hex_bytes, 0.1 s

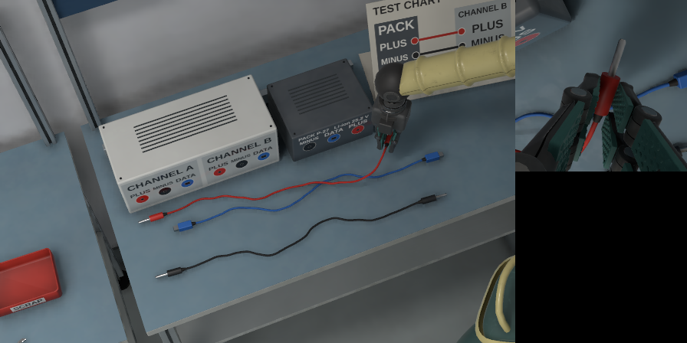R 192 1758 1140, 0 100 1, 93 0 -37, 15. Camera 1850, -6 85 52, 100 7 0

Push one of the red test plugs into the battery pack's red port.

7AB7E68008087EB6B9FFF
